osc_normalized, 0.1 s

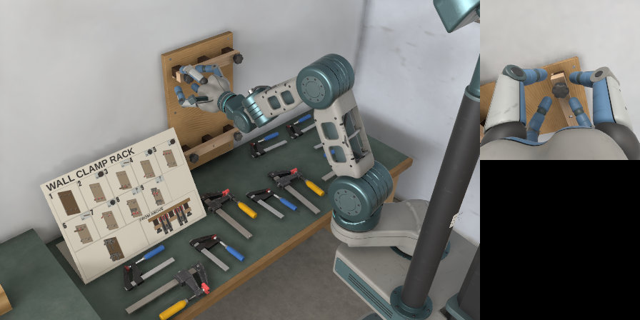R 745 240 414, 99 11 0, 10 -88 47, 65, tips 0 -44 158, 36 0 157, 0 39 157, -36 0 157. Base. Camera -404 855 1119, 65 -45 -61, -57 -83 0

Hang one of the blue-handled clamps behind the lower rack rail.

[0.000, 0.000, 0.000, 0.000, 0.000, 0.000, 0.08, 0.000, 0.000, 0.000, 0.000, 0.000, 0.000, 0.000, 0.020, 0.000, 0.000, 0.000, 0.000, 0.000, 0.000, 0.000]
